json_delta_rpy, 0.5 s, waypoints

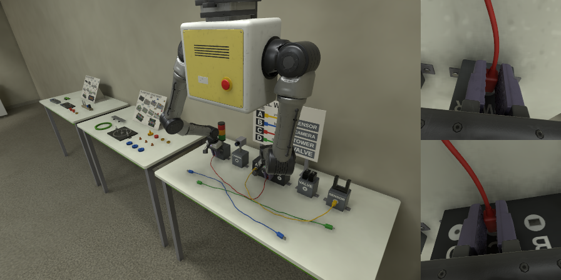R 297 -13 55, 18 0 -98, -2 100 0, 15. L 289 382 56, 18 0 -98, -2 100 -1, 15. Base. Camera -675 -573 876, 61 64 -47, 70 -72 -6

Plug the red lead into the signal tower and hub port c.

{"right": {"position": {"x": 2.8, "y": 0.0, "z": 0.0}, "rotation": {"roll": 0.1, "pitch": -1.5, "yaw": -0.1}, "grip": 0.00}, "left": {"position": {"x": 2.8, "y": 0.0, "z": 0.0}, "rotation": {"roll": 0.0, "pitch": -0.9, "yaw": 0.0}, "grip": 0.00}, "base": {"forward": 0.0, "left": 0.1, "turn_left": 0.0}}
